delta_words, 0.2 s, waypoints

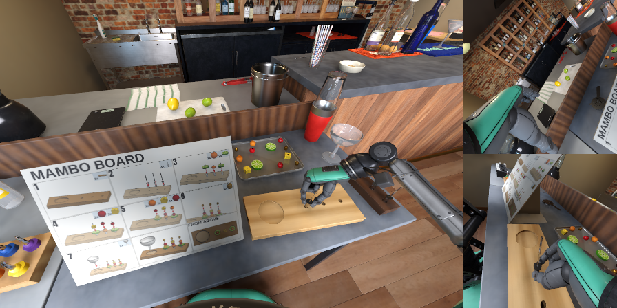R 239 460 260, -16 94 -31, -90 -1 43, 0, tips 15 37 124, 16 59 125, 7 45 63, -10 43 56, -22 42 51. L -422 59 217, -10 93 35, -28 31 -91, 96, tips 15 12 123, 21 -106 124, 4 -106 125, -13 -107 122, -28 -104 102. Base. Head 0 42. Camera 512, 0 70 71, 100 0 0

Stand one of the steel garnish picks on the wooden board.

R down 1 near 2t501508498i501491497r500500500l500500500 L away 1 B500500500 E499499
